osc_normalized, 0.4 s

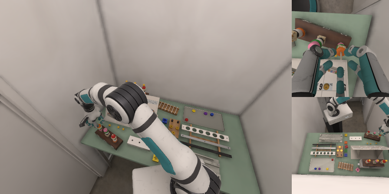R 516 450 160, 0 0 -100, 97 23 0, 40, tips 0 -28 147, 26 -8 147, 16 22 146, -16 22 146, -26 -8 146. Base. Camera 22 179 877, 69 -10 -72, -14 -99 0

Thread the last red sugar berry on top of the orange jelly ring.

[-0.001, 0.000, 0.121, 0.000, 0.000, 0.000, 0.49, 0.000, 0.000, 0.000, 0.000, 0.000, 0.000, 0.000, 0.000, 0.000, 0.000, 0.000, 0.000, 0.000, 0.000, 0.000, 0.000, 0.000, 0.000]
